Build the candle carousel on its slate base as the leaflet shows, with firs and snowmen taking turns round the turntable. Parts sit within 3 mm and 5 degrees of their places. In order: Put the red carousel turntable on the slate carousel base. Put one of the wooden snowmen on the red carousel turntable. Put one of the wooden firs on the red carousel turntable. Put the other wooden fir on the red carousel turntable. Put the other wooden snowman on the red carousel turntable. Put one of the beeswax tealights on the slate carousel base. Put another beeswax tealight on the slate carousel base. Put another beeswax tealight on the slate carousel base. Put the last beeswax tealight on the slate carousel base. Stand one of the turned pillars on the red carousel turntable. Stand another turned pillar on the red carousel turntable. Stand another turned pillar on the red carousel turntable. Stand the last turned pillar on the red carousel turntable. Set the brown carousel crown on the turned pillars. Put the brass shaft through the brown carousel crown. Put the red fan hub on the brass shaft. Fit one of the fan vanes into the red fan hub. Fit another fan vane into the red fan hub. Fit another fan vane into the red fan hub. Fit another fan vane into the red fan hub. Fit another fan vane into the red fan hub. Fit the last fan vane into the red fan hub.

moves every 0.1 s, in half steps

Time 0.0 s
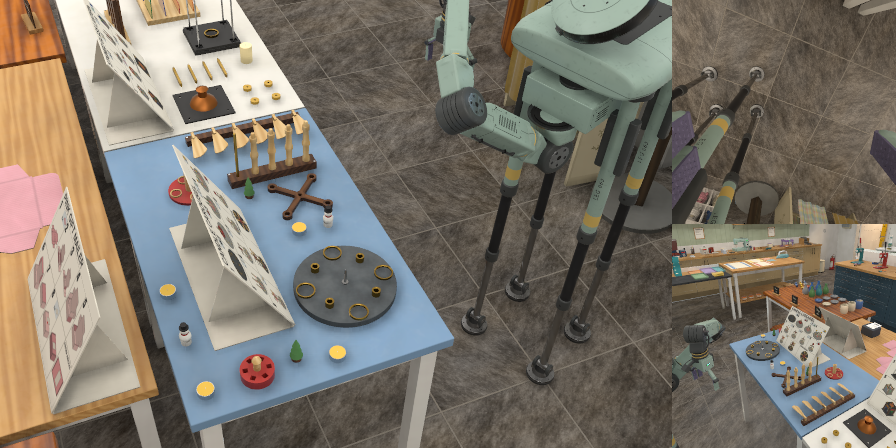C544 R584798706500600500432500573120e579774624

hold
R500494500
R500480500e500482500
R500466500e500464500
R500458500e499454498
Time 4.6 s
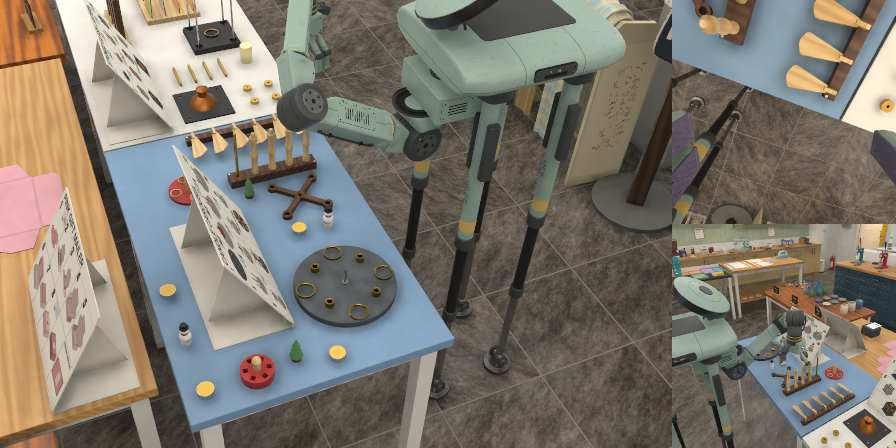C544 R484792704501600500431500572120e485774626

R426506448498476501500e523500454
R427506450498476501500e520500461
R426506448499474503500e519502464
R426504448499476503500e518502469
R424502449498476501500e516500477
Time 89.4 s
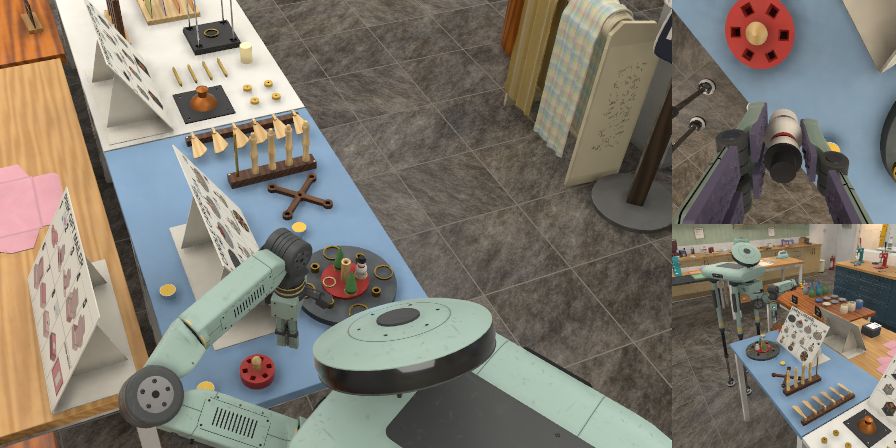C544 R480827501500600500524500597024e425778430

R532500568502484499500e504518590
R528500573502486499500e513506582
R526500574500486500500
R524500575501486502500e522502574
R522500579503486501500e519518581
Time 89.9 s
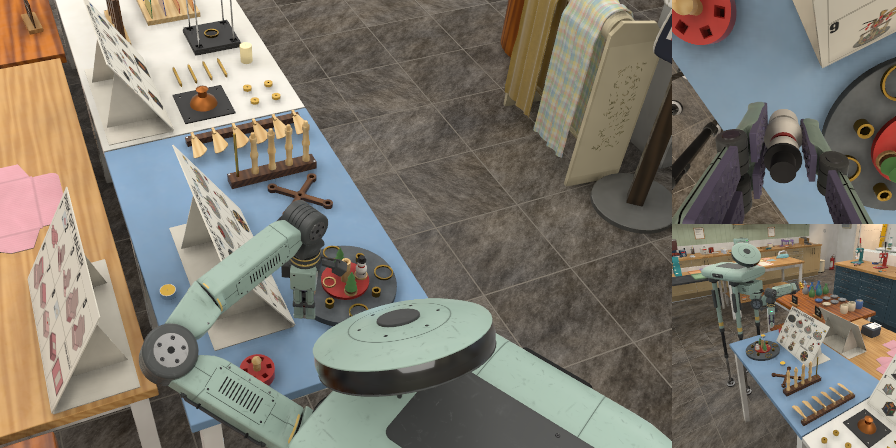C544 R489827521500600499509501600024e429779452

R522502579503486501500e523514573
R523502576502486499500
R524502575503486501500
R523502576503486501500
R521502577501486502500
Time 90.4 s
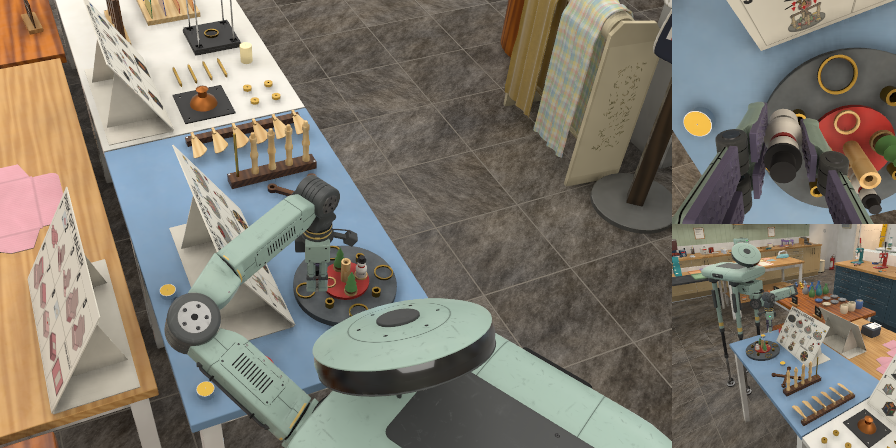C544 R495827541500600500496500600024e438781470

R520502575502486499500
R521504570502488499500
R517508560503490501500
R513514549503492501500
R507522533
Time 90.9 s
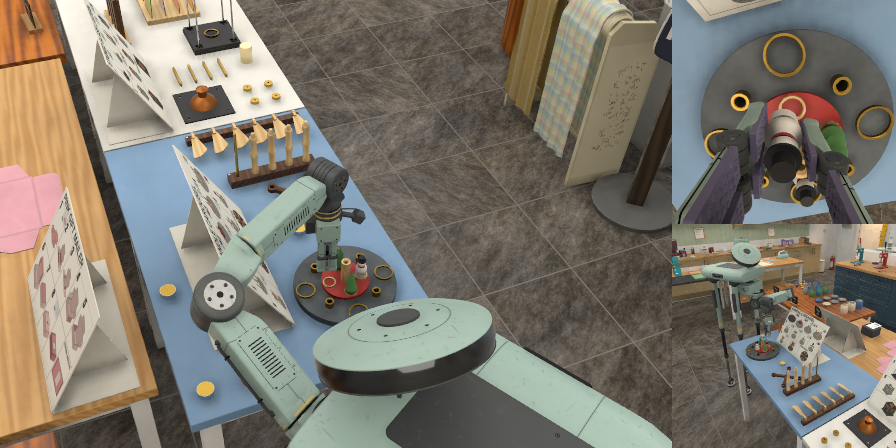C544 R499830557500600500487500599024e448782483

R505530518500498500500
R505534508
R506536506
R504532502
R504528502
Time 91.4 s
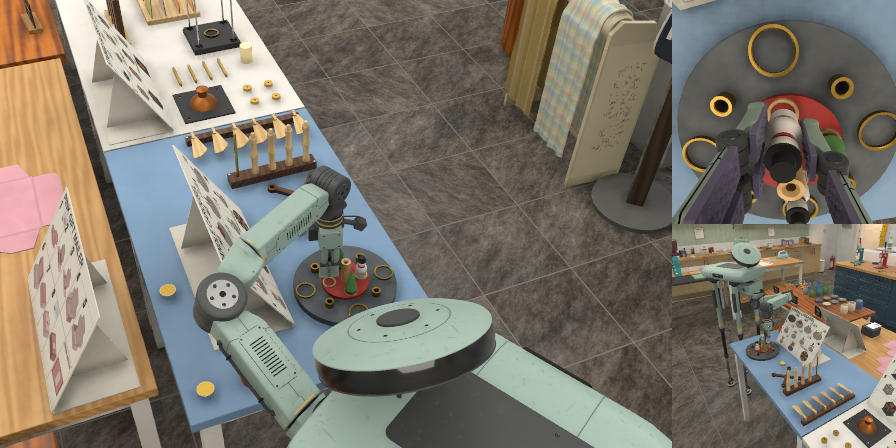C544 R501838559500600500486500599024e448785486

R504522502
R502516503
R501508502
hold
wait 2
R499502498
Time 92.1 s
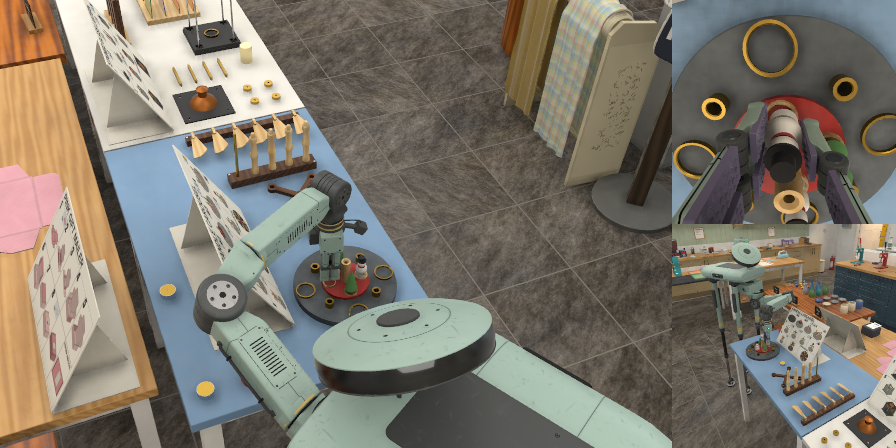C544 R501841559500600500486500599024e448787486

R502506499
R502506499
R502506499
R502506499
R502506499
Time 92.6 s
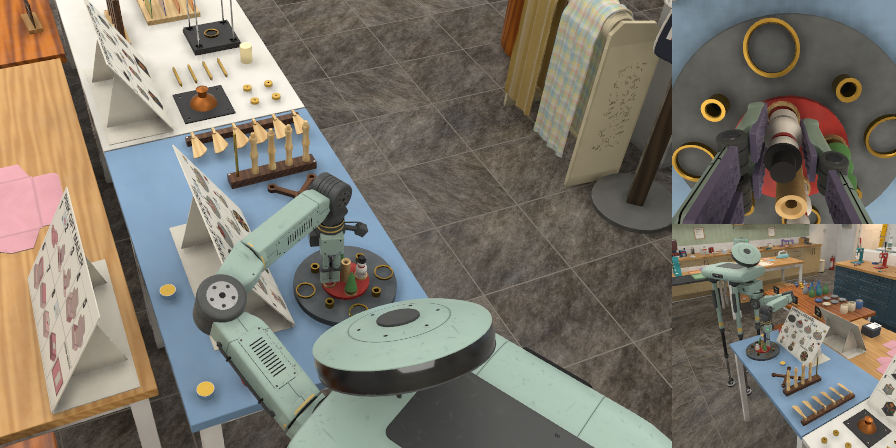C544 R501842559500600500486500599024e448788486

R502506499
R500506500
R500506500
R500506500
R500506500
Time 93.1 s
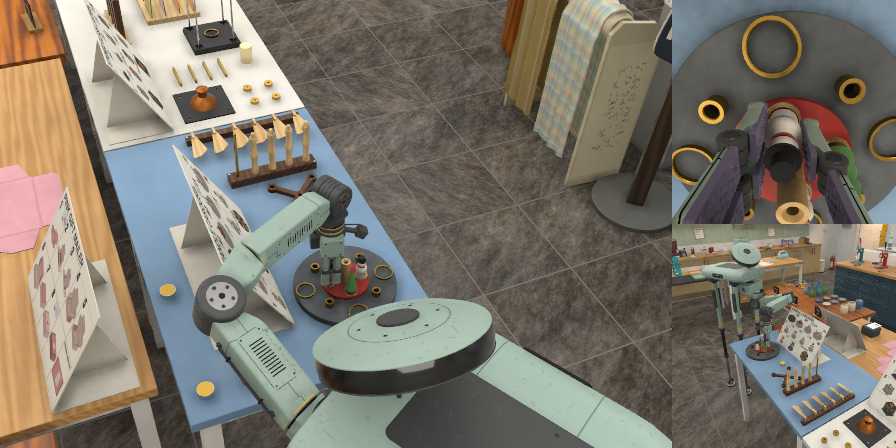C544 R502844559500600500486500599024e448788486

R500506500
R500506500
R500506500
R500506500
R500506500
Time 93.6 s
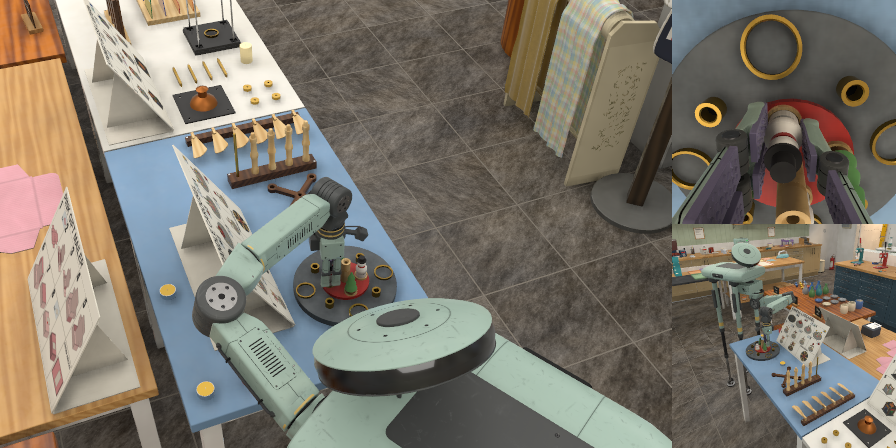C544 R502846559500600500486500599024e447789487

R500500500
hold
hold
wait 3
R500500500500500500517
hold
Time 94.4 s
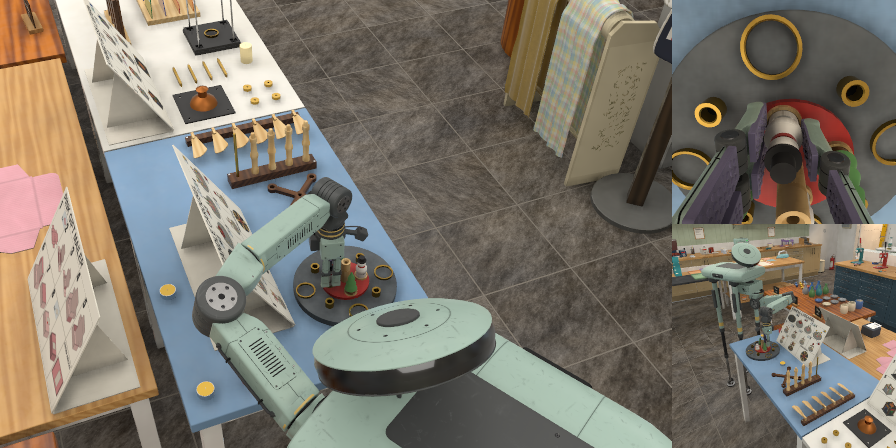C544 R502845559500600500486500599026e447789487

hold
hold
hold
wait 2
R500492500
R500480500
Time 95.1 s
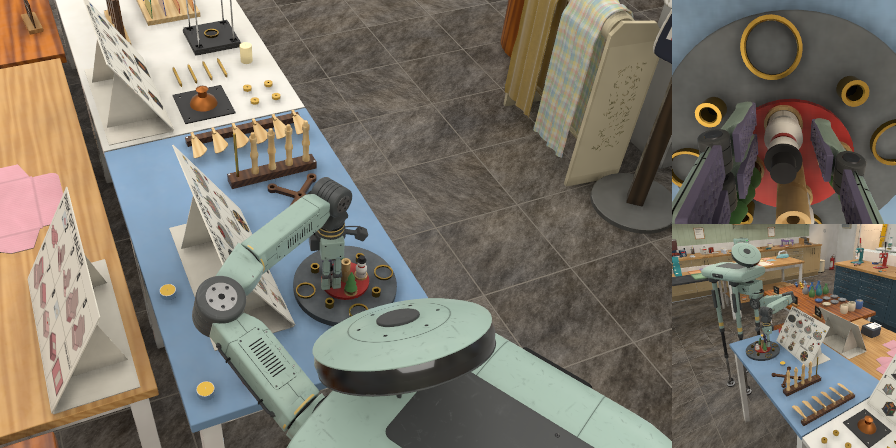C544 R502845559500600500486500599042e448789487

R500468500
R500460500
R497454499
R497452499
R498452501
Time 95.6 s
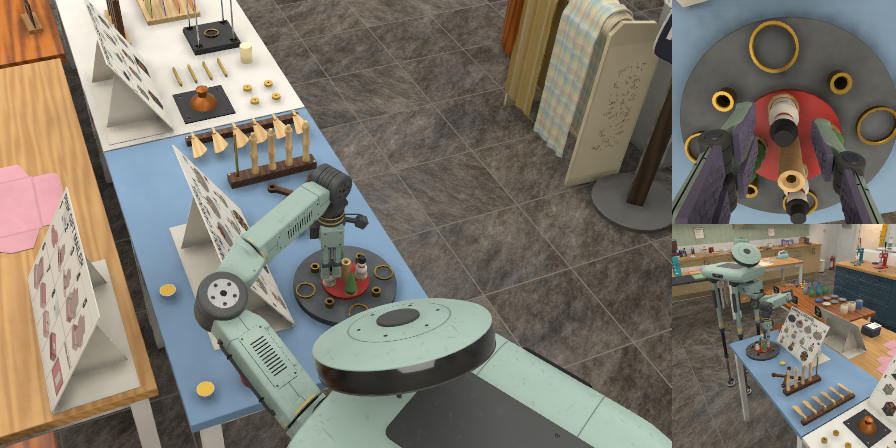C544 R501836559500600500486500599042e449784486

R500458500
R500464500
R500474500
R500486500
R500494500
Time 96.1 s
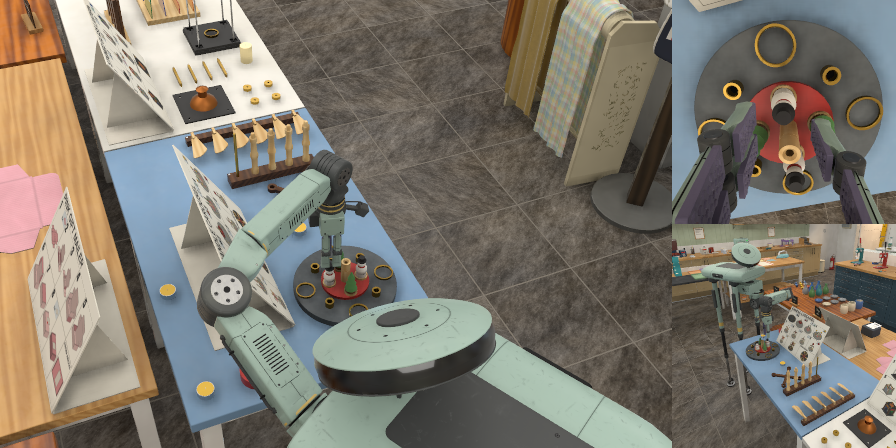C544 R501826559500600500486500599042e451781485

hold
hold
R494500480500504500524
R487500458500508500500
R481500438500512500500
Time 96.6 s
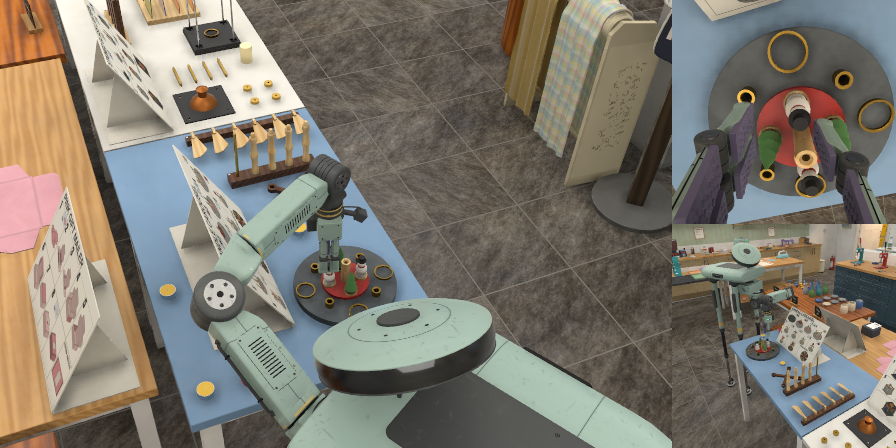C544 R500826553500600500490500599048e448780482

R478500429500514500500
R476502418500516500500
R473504415500518500500
R471502411498518501500
R469500411497518499500
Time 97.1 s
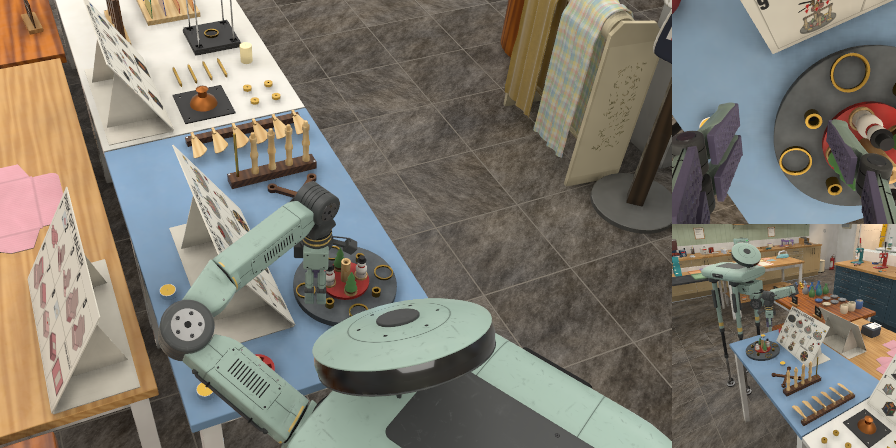C544 R493827532500600501505499600066e435781466

R470500410497518499500
R473500410497518499500
R473500410497518499500
R470500410497520499500
R470500412498518501500
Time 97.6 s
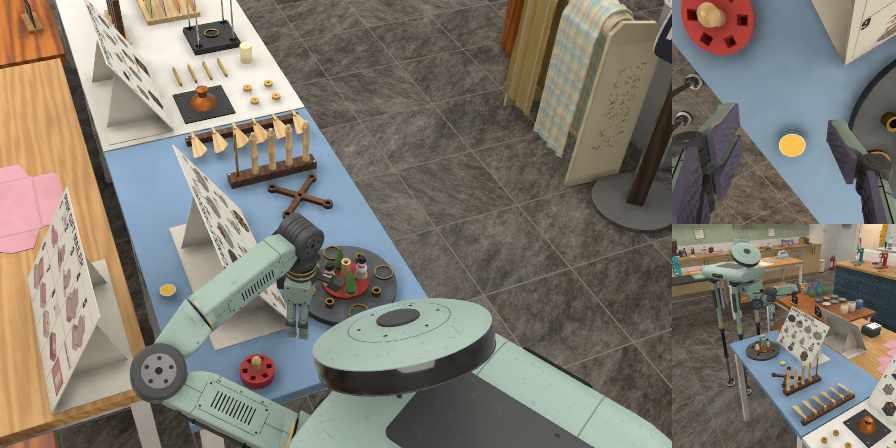C544 R486827511500600501520499598066e425785446

R469498415498518501500
R463500424497518499500e486504409
R455502434497518499500e491502406
R446504447497518499500e496510412
R437506458497518499500e500510415
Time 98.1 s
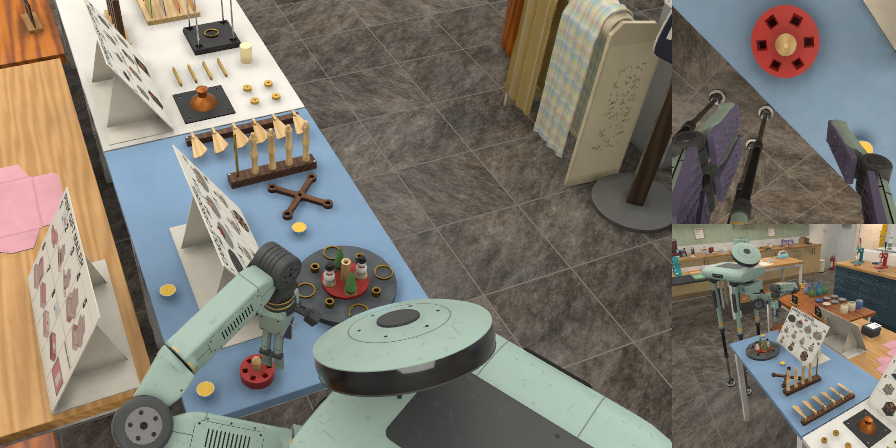C544 R474827491500600501537499593066e421789423

R429504467498518501500e504504419
R426502470498518501500e509498422
R427504471500518500500e513502428
R425506472500516500500e518498429
R422508472500518500500e519498433
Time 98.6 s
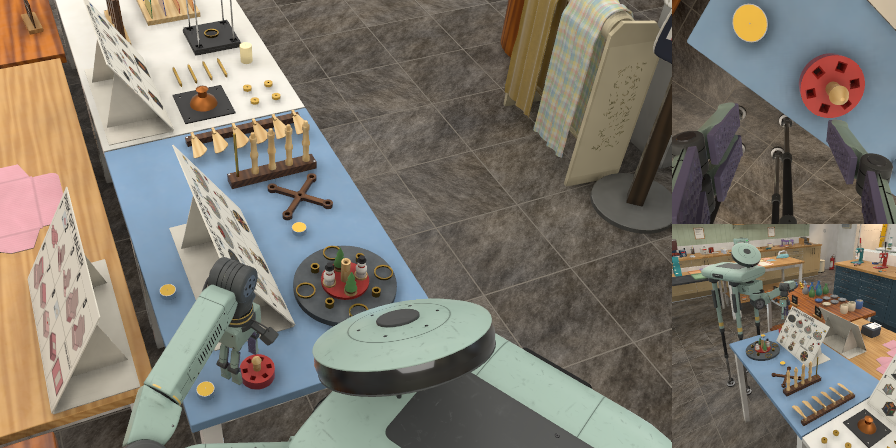C544 R454829484501600500552499586066e424790403

R422508472499518503500e520492439
R427508478499516503500e515500457
R435508487499514503500e506510477
R444508510500510500500e502496499
R453508530500508500500e501474516
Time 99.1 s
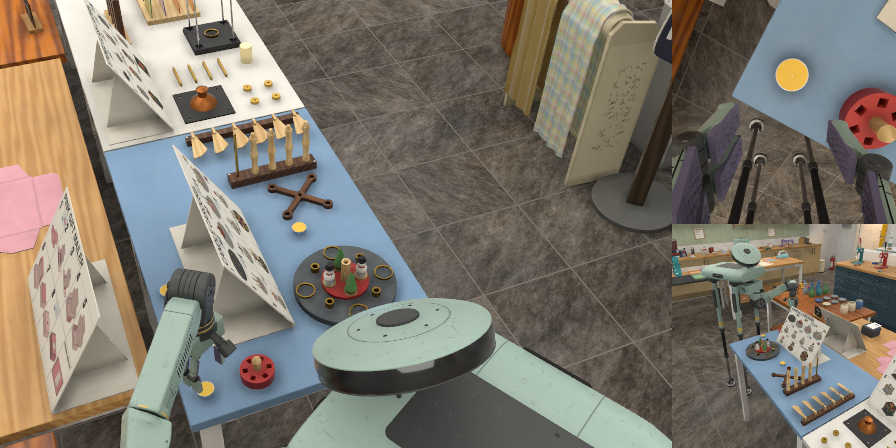C544 R438830481501600501562499579066e427790393

R463508546e495476537
R471508555e489490550
R474508560501502502500e485498555
R473508561
R472508563
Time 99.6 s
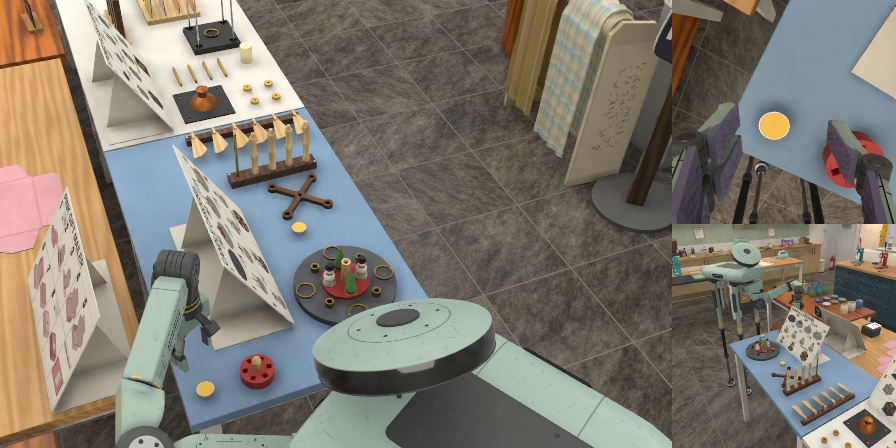C544 R430832495501600500564499577066e424787406

R472510563
R473508565501502502500
R474508562
R474508562
R475510564
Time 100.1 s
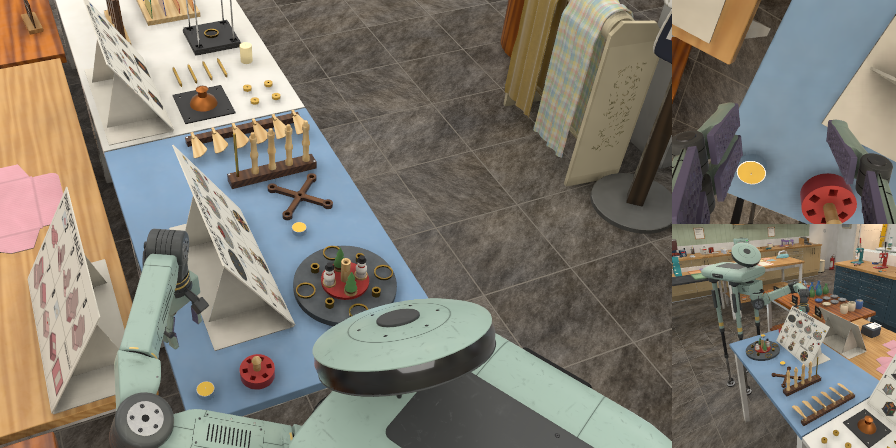C544 R422835512501600500565500576066e421788422

R475510564501502502500
R475508561
R475508561
R477510560
R479510559
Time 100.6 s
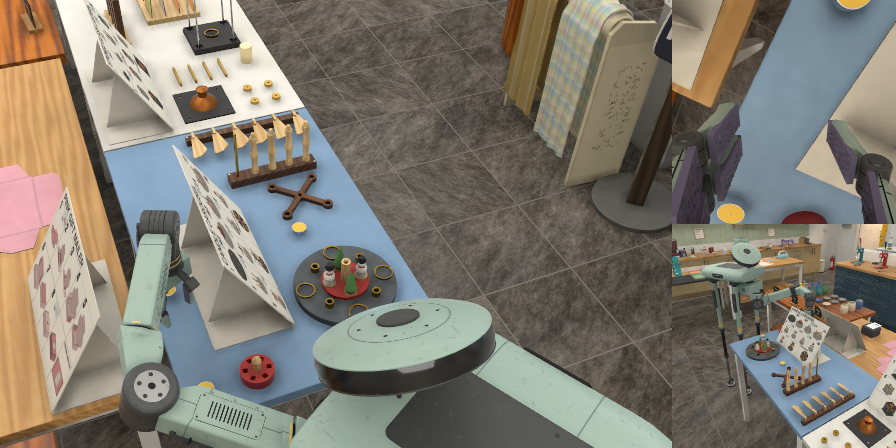C544 R416837528500600500566500576066e422790438

R478508557
R478510557
R479510559
R478510562
R478508562
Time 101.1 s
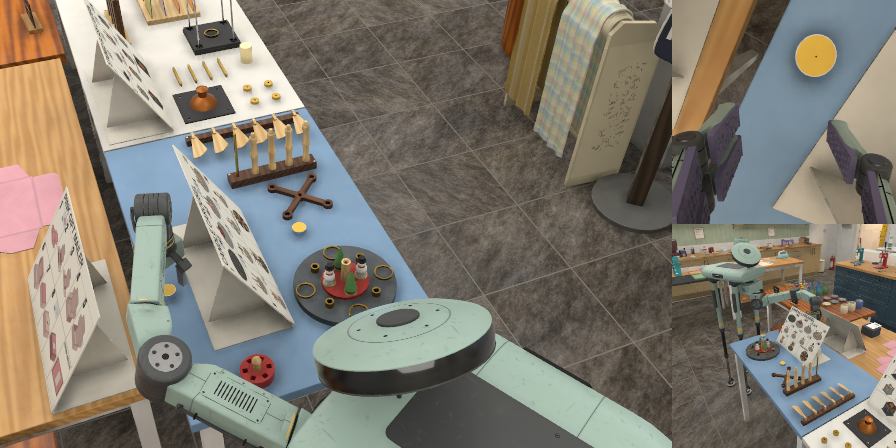C544 R410840544500600500566500576066e425793454

R482508552
R482508545
R485506536
R490504525
R494502513
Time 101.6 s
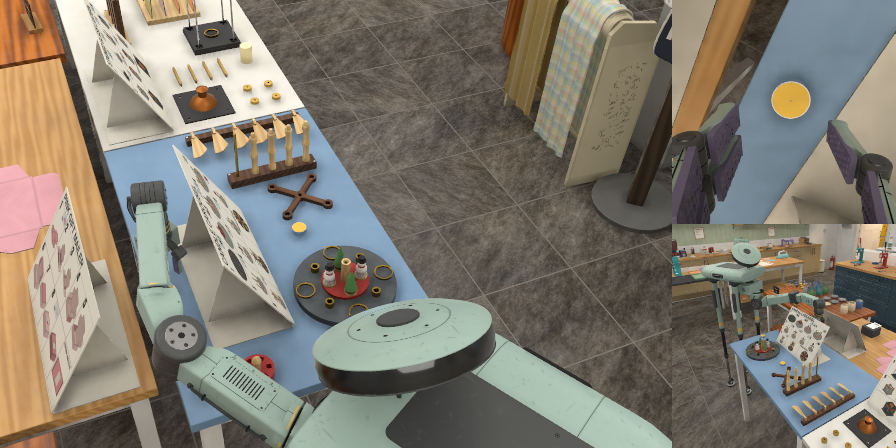C544 R406841553500600500566500576066e431795467

R498502504
hold
R500500500
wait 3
R498498501
hold
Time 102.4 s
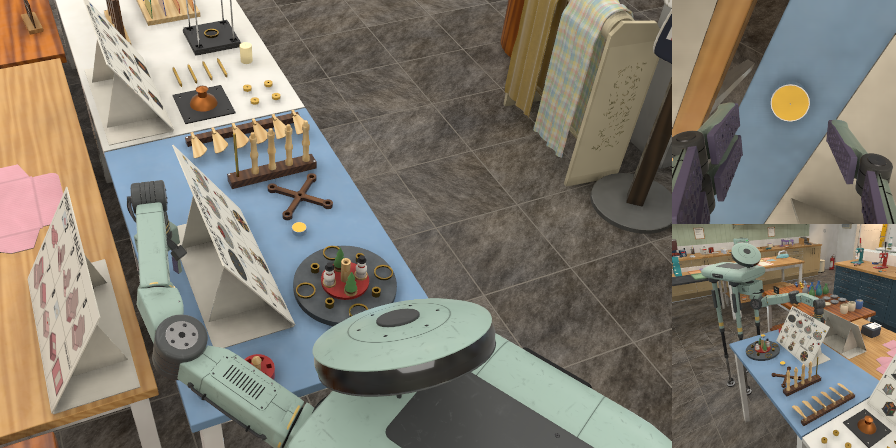C544 R406841554500600501565500576066e431795468

hold
hold
R501506502500500500494
R500512504
R500516507
R500520507
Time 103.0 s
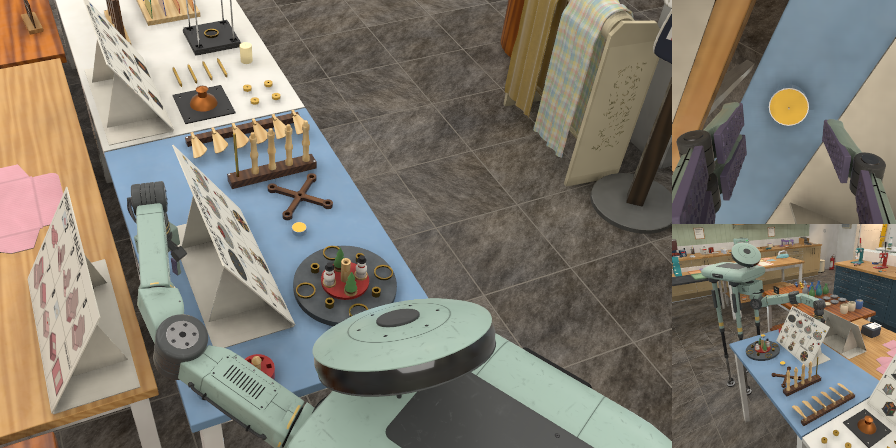C544 R406843555500600500565500576060e431796469

R500522507
R500524507499500498500
R500524507
R500524504
R500524500
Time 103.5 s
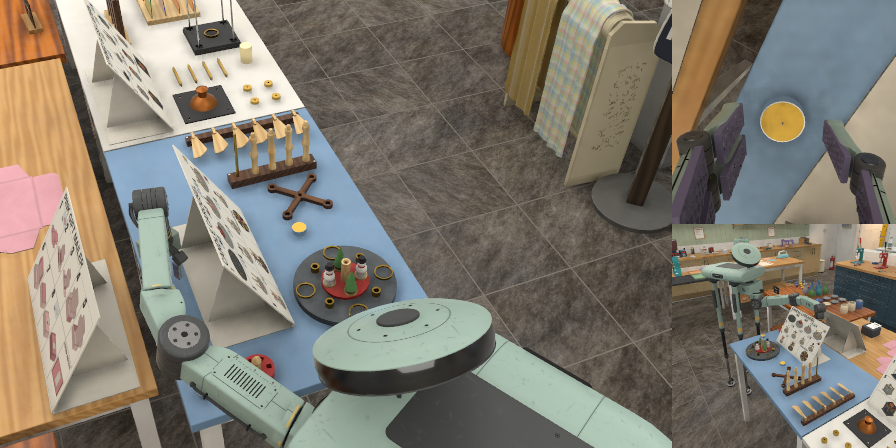C544 R406849556501600500565500576060e431799470

R499524498
R497522499
R500520500
R500514500
R500510500
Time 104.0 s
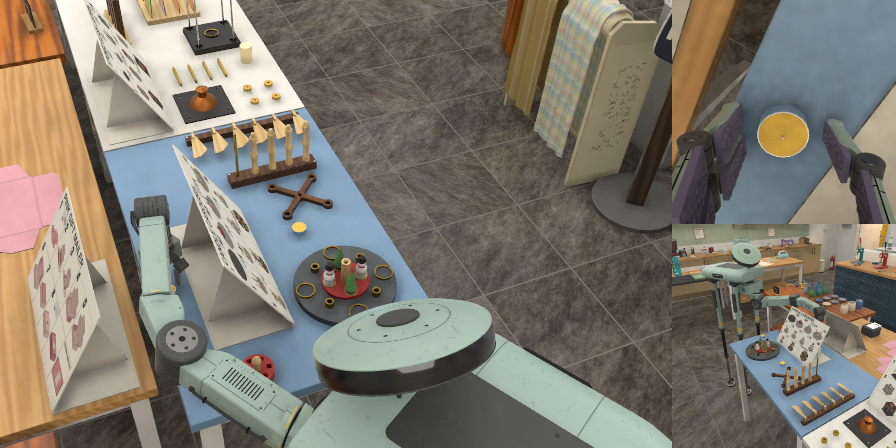C544 R406854556501600500565500576060e430802470

hold
hold
hold
R500500500500500500472
hold
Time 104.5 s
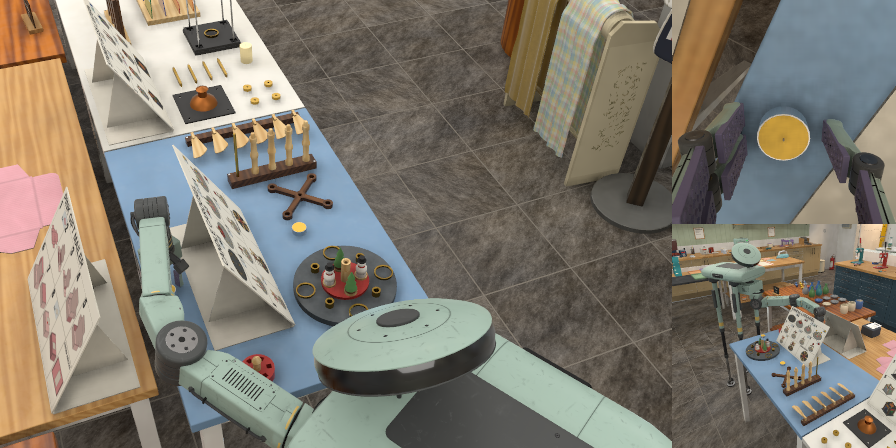C544 R406855556501600500565500576056e430802470

R501498502
hold
hold
hold
hold
R499500498500500500494
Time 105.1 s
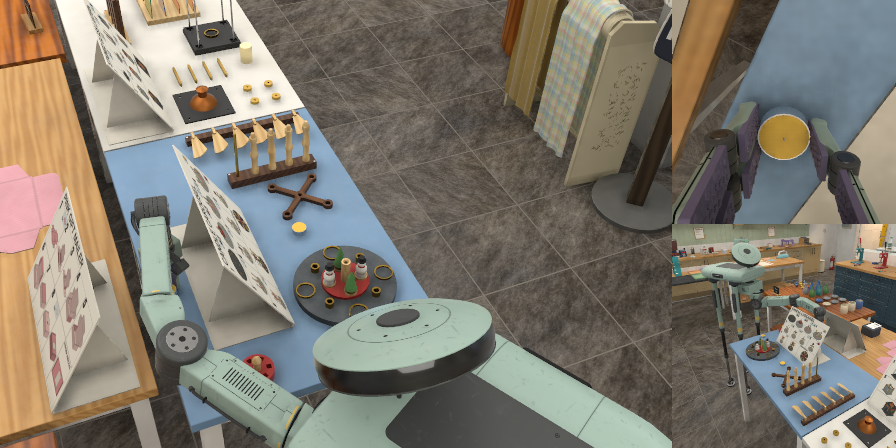C544 R406855556501600500565500576036e430802470

hold
R500500500
hold
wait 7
R502502499
hold
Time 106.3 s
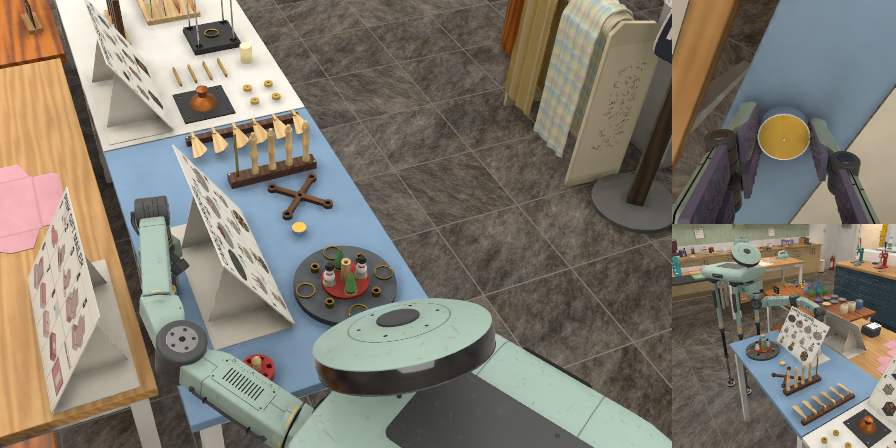C544 R406855556501600500565500576036e430802470

hold
hold
R499492498
R501480497
R503466493
R506462491
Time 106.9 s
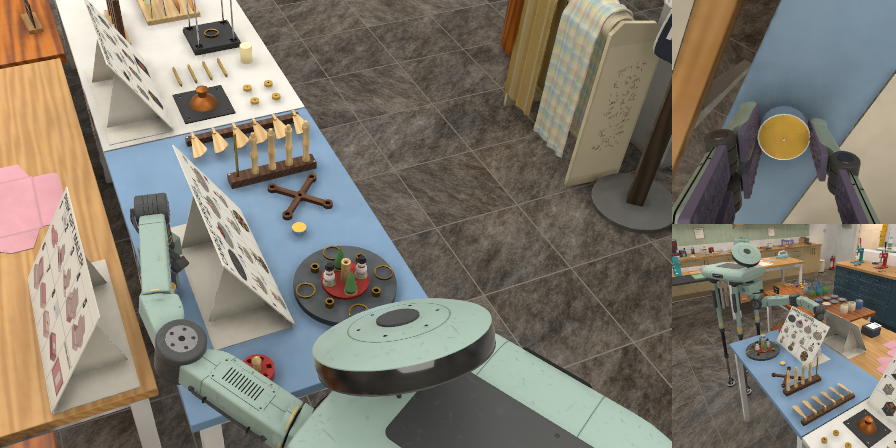C544 R406851556501600500565500576036e430800469

R506462484
R510464475498500501500
R515470457
R522478443500498500500
R526482433
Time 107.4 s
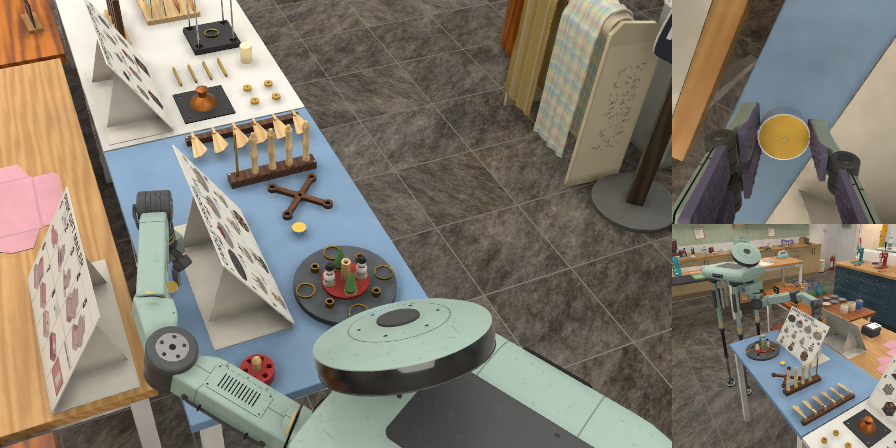C544 R410843547499600500565501576036e426795459

R530484428
R530486426499498498500
R529488427
R528486425499498498500
R528484425499498498500
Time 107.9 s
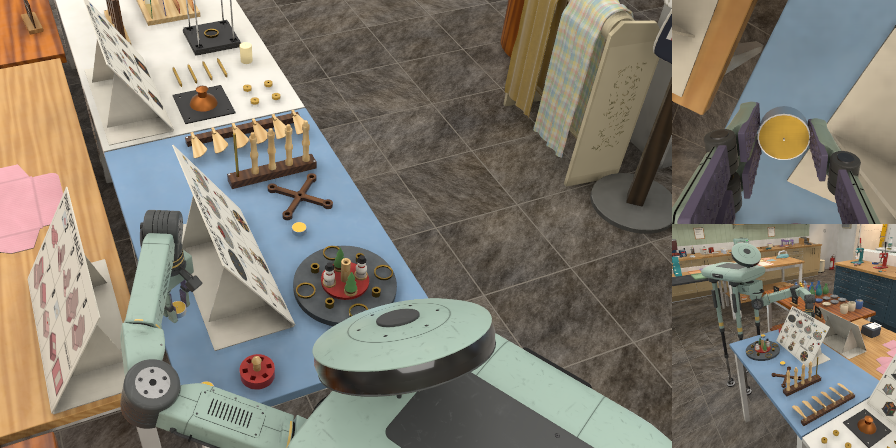C544 R417839528499600501564500577036e422791438

R529484424
R528488425499496498500
R530490426e504484428
R532488427499496498500
R533488426499496498500
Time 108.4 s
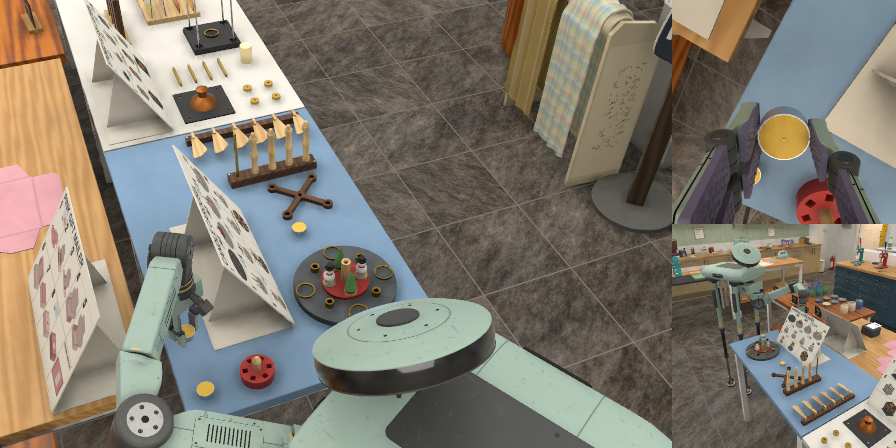C544 R425836509499600501562500579036e422788419

R532490427498494497500
R532490427
R533490429499496498500
R535490429499494498500
R536490431499494498500
